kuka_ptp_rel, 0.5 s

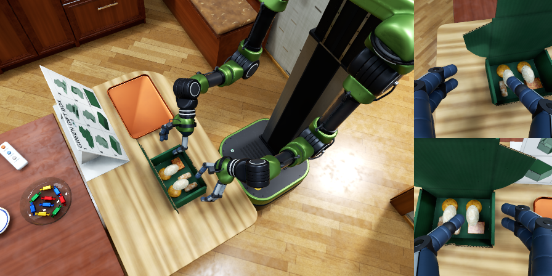R joints -12 9 107 36 -81 88, 609 -58 193, 56 3 -83, 11 -99 4, 54, tips 0 -36 145, 12 35 146, -12 35 146. L joints 5 5 114 48 -93 69, 597 159 226, 66 -12 -75, -25 -97 -6, 73, tips 0 44 146, 12 -45 147, -12 -45 147. Torso joints 638. Base. Camera 848 448 1319, -30 -36 -88, -85 53 7

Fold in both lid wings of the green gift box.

R: PTP_REL {A1 7.00, A2 15.97, A3 -21.86, A4 8.32, A5 -11.04, A6 -28.38}
R: GRIP(69.5)
R: SET_thumb({thumb_x 0.0, thumb_y -3.7, thumb_z 0.0})
R: SET_index({index_x 0.0, index_y 3.5, index_z 0.0})
R: SET_middle({middle_x 0.0, middle_y 3.0, middle_z 0.1})
L: PTP_REL {A1 -1.28, A2 18.31, A3 -26.91, A4 0.26, A5 -4.88, A6 -17.33}
L: GRIP(69.6)
L: SET_thumb({thumb_x 0.0, thumb_y -2.4, thumb_z -0.3})
L: SET_index({index_x 0.0, index_y 2.9, index_z -0.5})
L: SET_middle({middle_x 0.0, middle_y 1.8, middle_z -0.5})
